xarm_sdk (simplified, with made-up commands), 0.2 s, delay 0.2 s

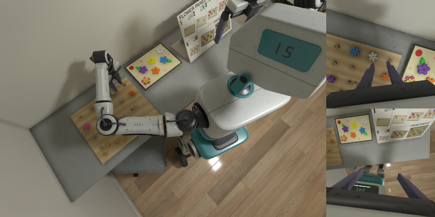R 290 -93 373, 0 0 -100, 0 -100 0, 128. L 458 447 68, 0 -1 -100, 64 -77 0, 44. Base. Camera -86 390 930, 33 -13 -94, -43 -90 -2
right.set_servo_cartesian([289.5, -92.6, 373.4, -180.0, 0.0, 0.0])
right.set_gripper_position(850)
left.set_servo_cartesian([458.0, 447.2, 67.5, 179.9, 0.4, 39.6])
left.set_gripper_position(292)
base.move(0.0, 0.0, 0.0)

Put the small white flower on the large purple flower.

right.set_servo_cartesian([289.7, -93.0, 373.4, -180.0, 0.0, 0.0])
left.set_servo_cartesian([461.9, 487.5, 51.9, 180.1, 0.0, 37.7])
